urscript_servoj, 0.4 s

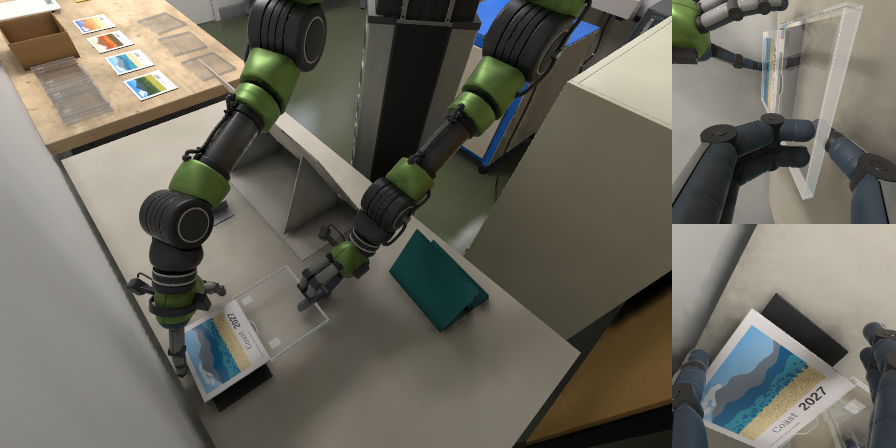R joints 24 11 63 17 -37 154, 536 -400 37, -3 1 -100, -99 13 3, 126, tips 0 -75 146, 12 74 147, -12 74 147. L joints -48 15 43 2 -26 -4, 478 -224 55, 61 -73 -31, -20 24 -95, 2, tips 0 31 149, 12 13 125, -12 13 125. Torso joints 836. Base. Camera 778 -173 654, -63 1 -78, -4 100 5
servoj([0.4106, 0.1903, 1.0928, 0.2903, -0.6497, 2.6875]) # right
rq_move(0) # right
set_thumb([0.000, -0.075, 0.146]) # right
set_index([0.012, 0.074, 0.147]) # right
set_middle([-0.012, 0.074, 0.147]) # right
servoj([-0.8292, 0.2649, 0.7448, 0.0409, -0.4519, -0.0757]) # left
rq_move(252) # left
set_thumb([0.000, 0.031, 0.149]) # left
set_index([0.012, 0.013, 0.125]) # left
set_middle([-0.012, 0.013, 0.125]) # left
set_torso([0.836])
set_base([0.000, 0.000, 0.0000])

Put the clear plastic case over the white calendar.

servoj([0.4103, 0.1900, 1.0936, 0.2894, -0.6505, 2.6882]) # right
set_thumb([0.000, -0.075, 0.145]) # right
set_index([0.012, 0.073, 0.147]) # right
servoj([-0.8198, 0.2724, 0.7337, 0.0749, -0.4466, -0.1247]) # left
rq_move(255) # left
set_thumb([0.000, 0.014, 0.146]) # left
set_index([0.012, 0.021, 0.117]) # left
set_middle([-0.012, 0.021, 0.117]) # left
set_base([0.000, 0.000, 0.0002])
